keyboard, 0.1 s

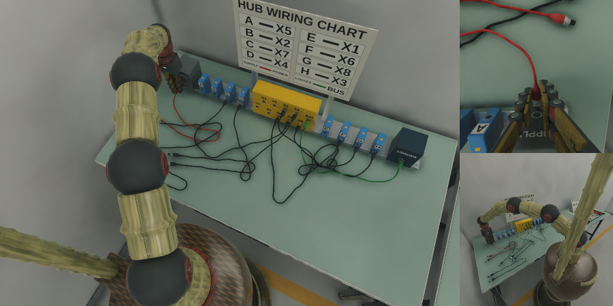R -313 1003 827, 0 100 0, -89 0 46, 14. Base. Camera 1923, -8 89 45, 100 9 0

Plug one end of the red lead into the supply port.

> d1 w1 x6
